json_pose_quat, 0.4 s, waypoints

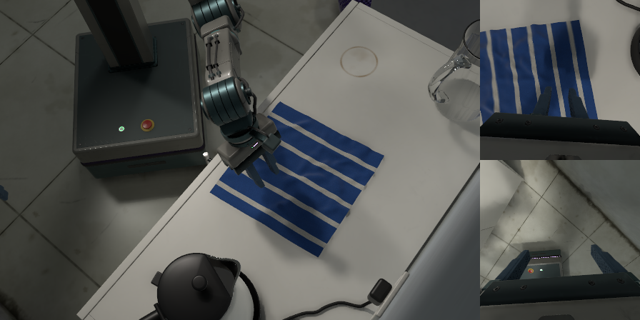R 600 -240 749, 0 0 -100, 0 -100 0, 110. L 683 419 859, 31 25 -92, 59 -81 -2, 30. Camera 1101 413 1839, -42 -4 -91, 10 99 -9
{"right": {"position": [0.600, -0.240, 0.749], "rotation": [0.001, 1.000, 0.000, -0.001], "gripper": 0.110}, "left": {"position": [0.683, 0.419, 0.859], "rotation": [0.074, -0.932, -0.302, -0.189], "gripper": 0.030}}

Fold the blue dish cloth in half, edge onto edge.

{"right": {"position": [0.599, -0.240, 0.749]}, "left": {"position": [0.683, 0.312, 0.856], "rotation": [0.102, -0.892, -0.396, -0.194]}}
